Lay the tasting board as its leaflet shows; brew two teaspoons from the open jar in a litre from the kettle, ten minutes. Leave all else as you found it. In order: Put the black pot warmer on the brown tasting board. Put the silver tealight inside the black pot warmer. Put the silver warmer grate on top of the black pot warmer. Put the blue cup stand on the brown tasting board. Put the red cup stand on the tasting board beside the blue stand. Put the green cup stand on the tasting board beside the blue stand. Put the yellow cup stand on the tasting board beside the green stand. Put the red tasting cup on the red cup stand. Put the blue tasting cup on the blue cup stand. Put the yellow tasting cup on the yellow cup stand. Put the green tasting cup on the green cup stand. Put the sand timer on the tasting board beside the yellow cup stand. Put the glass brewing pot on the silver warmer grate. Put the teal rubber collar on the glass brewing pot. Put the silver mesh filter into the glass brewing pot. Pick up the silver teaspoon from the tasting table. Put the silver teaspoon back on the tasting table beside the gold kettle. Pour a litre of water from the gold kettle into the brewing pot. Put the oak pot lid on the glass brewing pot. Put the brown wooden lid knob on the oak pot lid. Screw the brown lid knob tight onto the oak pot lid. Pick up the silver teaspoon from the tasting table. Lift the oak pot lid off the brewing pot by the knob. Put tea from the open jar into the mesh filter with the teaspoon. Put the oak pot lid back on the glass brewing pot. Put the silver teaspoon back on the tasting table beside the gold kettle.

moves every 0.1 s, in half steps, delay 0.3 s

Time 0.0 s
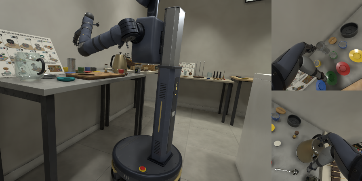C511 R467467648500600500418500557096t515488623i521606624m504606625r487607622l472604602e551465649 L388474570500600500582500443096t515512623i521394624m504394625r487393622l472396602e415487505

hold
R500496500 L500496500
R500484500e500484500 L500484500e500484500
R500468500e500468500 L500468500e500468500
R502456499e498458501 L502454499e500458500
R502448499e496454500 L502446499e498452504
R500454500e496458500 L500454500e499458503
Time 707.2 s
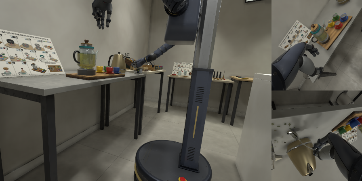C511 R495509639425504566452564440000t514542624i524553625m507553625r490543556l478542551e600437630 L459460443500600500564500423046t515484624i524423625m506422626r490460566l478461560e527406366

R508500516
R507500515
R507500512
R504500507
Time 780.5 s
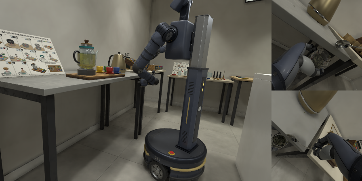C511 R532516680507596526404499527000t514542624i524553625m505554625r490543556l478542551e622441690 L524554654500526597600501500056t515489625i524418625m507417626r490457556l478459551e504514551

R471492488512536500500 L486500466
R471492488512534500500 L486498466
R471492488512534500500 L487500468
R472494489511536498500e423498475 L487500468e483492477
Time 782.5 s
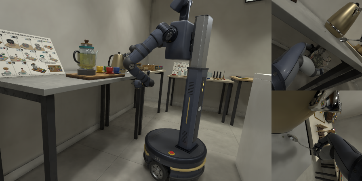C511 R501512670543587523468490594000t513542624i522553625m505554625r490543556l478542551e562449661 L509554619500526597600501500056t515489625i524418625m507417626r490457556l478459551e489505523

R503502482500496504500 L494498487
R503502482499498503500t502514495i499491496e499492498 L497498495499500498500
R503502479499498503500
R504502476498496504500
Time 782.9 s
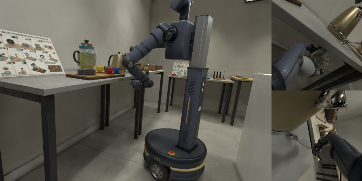C511 R501514667540588524467489594000t513542624i522553625m505554625r490543556l478542551e562450661 L506554612500526597600501500056t515489625i524418625m507417626r490457556l478459551e487503517

R507504474497496507500
R507504474498498508500
R506506472500498507500
R505506471500498507500
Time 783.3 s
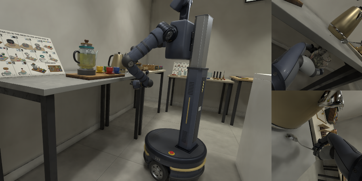C511 R501515663538589525465489593000t513542624i523552625m505554625r490543556l478542551e562449661 L506554612500526596600500500056t515489625i524418625m507417626r490457556l478459551e487502517

R505506471498498508500
R506504472499498506500
R506504472499496506500
R505504471
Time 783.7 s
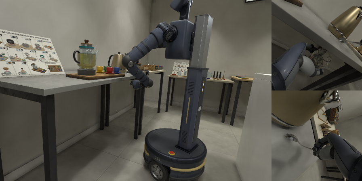C511 R503516657532592525464488593000t513542624i523552624m505554625r490543556l478542551e562450662 L506554612500526596600500500056t515489625i524418625m507417626r490457556l478459551e487502517

R504502472499498503500
R502500470499498503500
R502502470499496503500
R504502472499496503500
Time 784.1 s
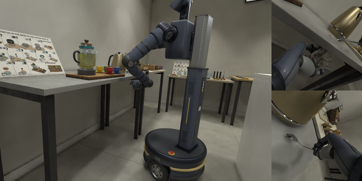C511 R504517650527593524463487592000t513542624i523552624m505554625r490543556l478542551e562452661 L506554612500526596600500500056t515489625i524418625m507417626r490457556l478459551e487502517

R504502472499498503500
R504502472499498503500e496518493
R503502475e500526496
R503500482498498501500e501522497
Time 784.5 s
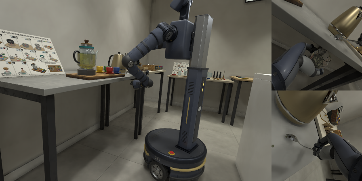C511 R504518644524594525461486591000t513542624i523552624m505554625r490543556l478542551e561453660 L506554612500526596600500500056t515489625i524418625m507417626r490457556l478459551e487502517

R501500487e502514499
hold
hold
R500500500501500502500
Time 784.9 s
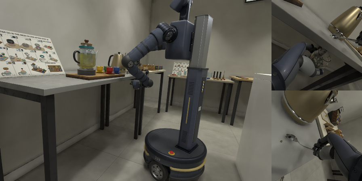C511 R504518639523594524460487590000t513542624i523552624m505554625r490543556l478542551e561457658 L506554612500526596600500500056t515489625i524418625m507417626r490457556l478459551e487502517

hold
hold
hold
hold
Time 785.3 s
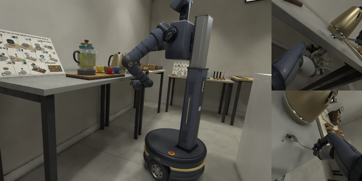C511 R504518638522594525460486590000t513542624i523552624m505554625r490543556l478542551e561458658 L506554612500526596600500500056t515489625i524418625m507417626r490457556l478459551e487502517

hold
R501500497500496500500 L498500494
R500502496500492500500e505510504 L497500488
R497502492498484501500 L497500483501500502500
R495502489498476501500 L496500486
R494500494498470501500 L497500492
R497502499496466500500
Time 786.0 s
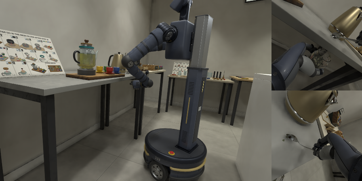C511 R504519638521594525456486589000t513542624i523552624m505554625r490543556l478542551e561459659 L505554610500526596600500500056t515489625i524418625m507417626r490457556l478459551e487502515

R496502505496466500500
R495500508496466500500
R496500505494466499500
R498502504494468499500
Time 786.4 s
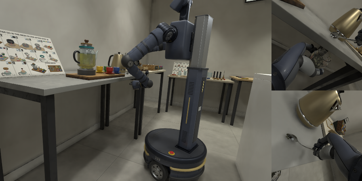C511 R503519637514595527436488576000t513542624i523552624m505554625r490543556l478542551e565457664 L505554609500526597600501500056t515489625i524418625m507417626r490457556l478459551e487502515

R498502504493468500500
R499502503492468498500
R503502501492468498500
R506502498493468497500
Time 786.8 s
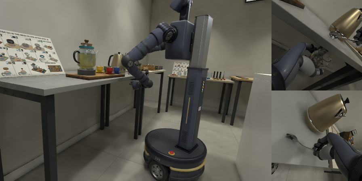C511 R502519638508596527419491558000t513542624i523552624m505554625r490543556l478542551e571455670 L505554609500526597600501500056t515489625i524418625m507417626r490457556l478459551e487502515

R511502495492472495500
R515502493492480495500
R516502492493486497500
R518502491495490496500
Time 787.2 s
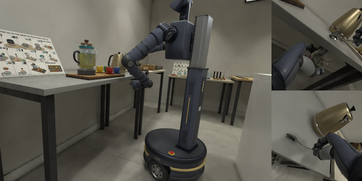C511 R502520638504597523407496537000t513542624i523552624m505554625r490543556l478542551e578454676 L505554609500526597600501500056t515489625i524418625m507417626r490457556l478459551e487502515

R514502491498494497500
R507500496499496498500
R503500498
hold
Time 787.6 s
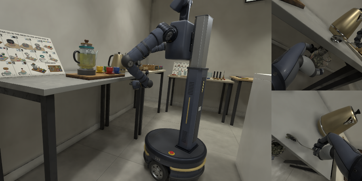C511 R506521636505598519404500527000t513542624i523552624m505554625r490543556l478542551e581454678 L505554609500526597600501500056t515489625i524418625m507417626r490457556l478459551e487502515

hold
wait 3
R502500499 L499498498502498499500
R505500497 L498498497
R508500497
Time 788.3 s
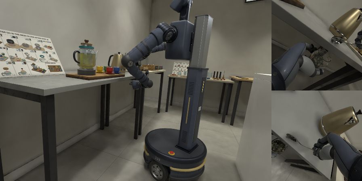C511 R506521635505598519403500526000t513542624i523552624m505554625r490543556l478542551e581454678 L505554609500526597600501500056t515489625i524418625m507417626r490457556l478459551e487502515

R510498496497500499500
R510498494
R510500494
R510500494
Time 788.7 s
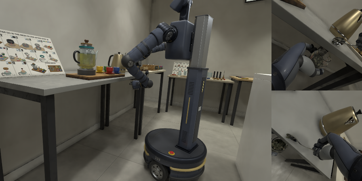C511 R508521635506598518403501526000t513542624i523552624m505554625r490543556l478542551e582454678 L504554609499525597600500501056t515489625i524418625m507417626r490457556l478459551e487502514

R511498495
R511498495
R508500495
R507500496
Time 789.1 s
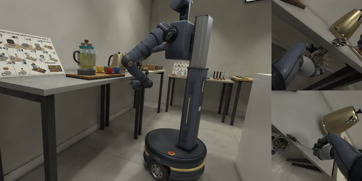C511 R510521633506598518403501526000t513542624i523552624m505554625r490543556l478542551e583454679 L504554609499525597600500501056t515489625i524418625m507417626r490457556l478459551e487502514

hold
R502498499
hold
hold
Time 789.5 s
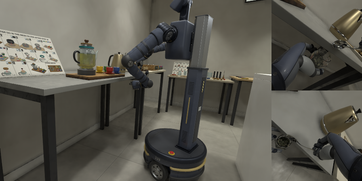C511 R511521632506598518403501526000t513542624i523552624m505554625r490543556l478542551e583454679 L504554609499525597600500501056t515489625i524418625m507417626r490457556l478459551e487502514

hold
R500492500 L508498497499500498500
R501482502503502501500 L516498495
R503468501504502500500 L526498493e506506506
R503456505506502498500 L537498491
R509448525506508498500e507460507 L544496491
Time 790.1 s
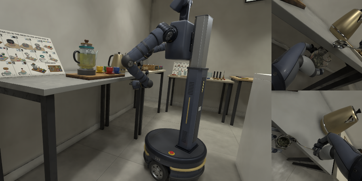C511 R511519633506598518404501526000t513542624i523552624m505554625r490543556l478542551e583453679 L506554608499526597600499501056t515489625i524418625m507417626r490457556l478459551e487502514

R515444547506514498500e522456512 L547494492500502500500e509512499
R523444566509520499500 L545482500
R525446577509524499500 L539470509
R525446581509526499500 L530456521
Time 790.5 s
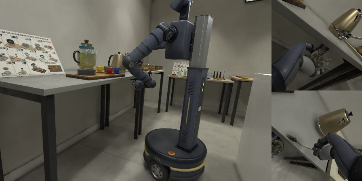C511 R512511635507597522404500529000t513542624i523552624m505554625r490543556l478542551e584448680 L512554607499526597600499501056t515489625i524418625m507417626r490457556l478459551e489504515

R525446581509526499500t502515494m501493497 L520444532
R528450582509526499500e544466513 L516440537e494498528
R528454582510526501500e542468511 L516440537e494498532
R525462574510528501500 L516438537e497500533
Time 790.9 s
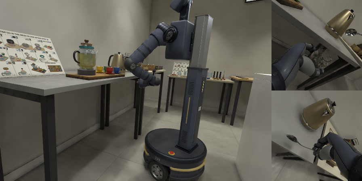C511 R518497654512596527412498547000t513542624i523552624m505554625r490543556l478542551e595439684 L521546610500526597600499500056t515489625i524418625m507417626r490457556l478459551e491507518

R522472562510530501500 L515438535e500500533
R520478554510534501500 L515438535e501500535
R518482548511534503500 L515440535e503502538
R518486548511534503500 L515438535e503502543
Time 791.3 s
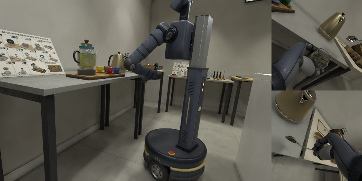C511 R524489669517594530422494562000t513542624i523552624m507554625r490543556l478542551e601434686 L524534617500526597600499500056t515489625i524418625m507417626r490457556l478459551e490507523

R519486549510534501500 L515442538e504500545
R518488548510534501500 L501452547e502494544
R517490541510532501500t503513495m499493496e492486495 L486466553e497490540
R513494532508524502500t504513495i499498500e494480494 L475482558e494486535
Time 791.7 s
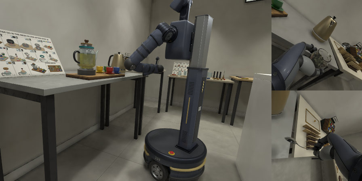C511 R529484682524592531443487581000t513543624i523552624m507554626r490543556l478542551e602432686 L528519626500526597600499500056t515489625i524418625m507417626r490457556l478459551e491507534

R508494521506514501500i500499500e497482495 L467494561e492484529
L462500559e491484527
R501500502502502499500t503512495m499492496 L462500559e491484527
L465500560e494484528
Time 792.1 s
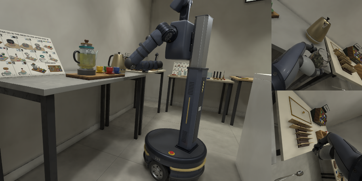C511 R532482691529590532462481590000t514547623i522549624m507554625r490543556l478542551e601429685 L524513638500526597600499500056t515489625i524418625m507417626r490457556l478459551e490504542

L462500559e496484528
L462500559e498486527
L465502557e499486529
L468506551
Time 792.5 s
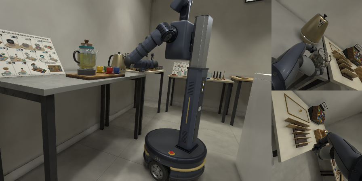C511 R532482691530590532463480591000t513548622i523550624m507554625r490543556l478542551e600429685 L517514650500526597600499500056t515489625i524418625m507417626r490457556l478459551e489501547

L474512542
L484520524
R502498499 L494520509
L498516501
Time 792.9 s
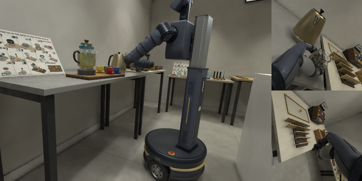C511 R532482691530590532463480591000t513548622i523550624m506554625r490543556l478542551e600429685 L509514663500526597600499500056t515489625i524418625m507417626r490457556l478459551e489499553

L502510499
hold
hold
hold
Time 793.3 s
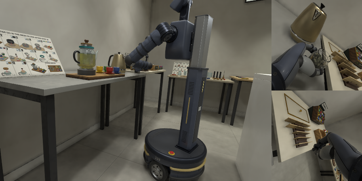C511 R532482691530590532463480591000t513548622i523550624m506554625r490543556l478542551e600429685 L507519666500526597600499500056t515489625i524418625m507417626r490457556l478459551e490500555

hold
hold
hold
hold
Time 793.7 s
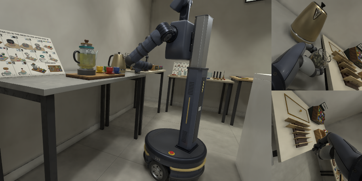C511 R532482691530590532463480591000t513548622i523550624m506554625r490543556l478542551e600429685 L507519666500526597600499500056t515489625i524418625m507417626r490457556l478459551e490500555

hold
hold
L500500500
L500502500
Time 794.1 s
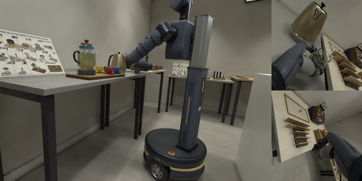C511 R532482691530590532463480591000t513548622i523550624m506554625r490543556l478542551e600429685 L507519666500526597600499500056t515489625i524418625m507417626r490457556l478459551e490500555

hold
L502502499
L502502499
L500502500
hold
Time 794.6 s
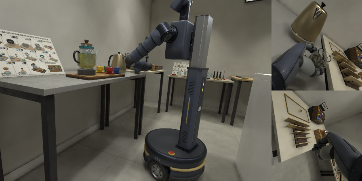C511 R532482691530590532463480591000t513548622i523550624m506554625r490543556l478542551e600429685 L507520666500526597600499500056t515489625i524418625m507417626r490457556l478459551e490500554

hold
hold
R495502496499504503500e493496497
R489506490497510507500t503509497i499498499m499493497r500500499e483492492
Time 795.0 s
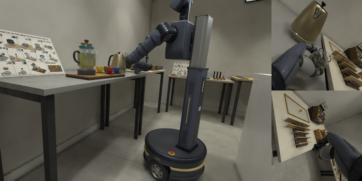C511 R532482691530590532463480591000t513548622i523550624m506554625r490543556l478542551e600429685 L507520666500526597600499500056t515489625i524418626m507417626r490457556l478459551e491500555

R479510482495518510500t503510496i499497499e467490485
R473514477494524513500t503511495m499492496e458490482
R470516474493528516500t503506497i499499499m500494497r500499502l500499501e456488478
R470518471492530517500t502496501i500503501m500499499r500499503l501498505e455492477
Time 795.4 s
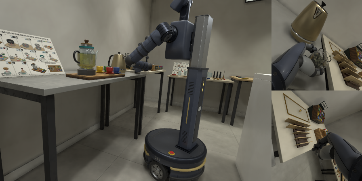C511 R531483690529591530467480592000t513547623i523550624m506554625r490543556l478542551e599428684 L507520666500526597600499500056t515489625i524418626m507417626r490457556l478459551e491500555

R470518471492530517500t502490502i501506501m501502500r500498508l501498508e456494476
R469518473492530517500t502490502i501507502m500503500r500499505e458492474
R469518473492530517500t501492501i500505501e461494475
R467518471492530517500t500496500i500503500m500502500r500500502l500500502e461498475
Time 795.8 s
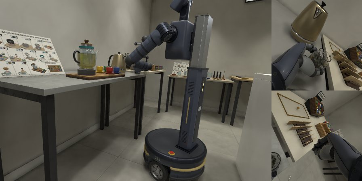C511 R525487684524595519489483598000t513546623i523551624m506554625r490542557l478540552e589426679 L507520666500526597600499500056t515489625i524418626m507417626r490457556l478459551e491500555

R470518471493530516500t500498500e466508479
R470518471493530516500t500498500i500502500m500502500r500500502e468518483
R471520473492530517500i500501500r500500502
R473522477492530517500t501500500i500499500m501500500
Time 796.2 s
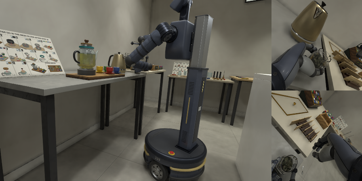C511 R516492677513599508517490598006t515536624i524558625m506558625r490541564l479539559e578425673 L507520666500526597600499500056t515489625i524418626m507417626r490457556l478459551e491500555

R481528481494522513500t500501500i500499500m500499500r500499501
R486532485497512507500t500501500m500499500
R493534493499504503500t500505499i500498499m499498499l500500499
R496532498t500502500i500498500m500498500l501500500
